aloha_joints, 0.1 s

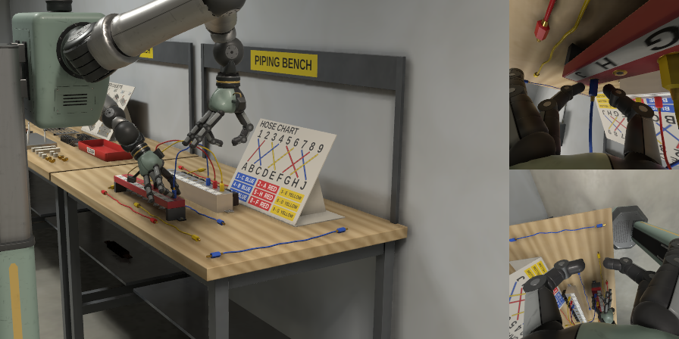R joints 127 52 -120 133 -76 18 -13, 396 -246 293, -2 0 -100, -100 0 2, 25, tips 0 -22 129, 23 103 129, 0 20 131, -23 102 129. L joints 62 74 -113 127 -5 -20 -25, 412 180 80, 44 -51 -74, 73 69 -4, 27, tips 0 23 145, 23 -99 132, 0 -22 147, -23 -101 130. Torso joints 876. Base. Camera -364 -1832 608, 46 86 -21, 88 -47 0
[1.084, 1.286, -1.967, 2.216, -0.085, -0.354, -0.440, 0.22, 0.000, 0.023, 0.145, 0.023, -0.099, 0.132, 0.000, -0.022, 0.147, -0.023, -0.101, 0.130, 2.220, 0.911, -2.091, 2.318, -1.327, 0.308, -0.231, 0.19, 0.000, -0.022, 0.129, 0.023, 0.103, 0.129, 0.000, 0.020, 0.131, -0.023, 0.102, 0.129, 0.876, 0.000, 0.000, 0.000]

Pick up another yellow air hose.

[1.086, 1.292, -1.966, 2.222, -0.088, -0.353, -0.440, 0.22, 0.000, 0.023, 0.145, 0.023, -0.103, 0.130, 0.000, -0.022, 0.146, -0.023, -0.102, 0.130, 2.219, 0.911, -2.091, 2.318, -1.326, 0.307, -0.231, 0.19, 0.000, -0.022, 0.129, 0.023, 0.103, 0.129, 0.000, 0.020, 0.131, -0.023, 0.103, 0.129, 0.876, 0.000, 0.000, 0.000]
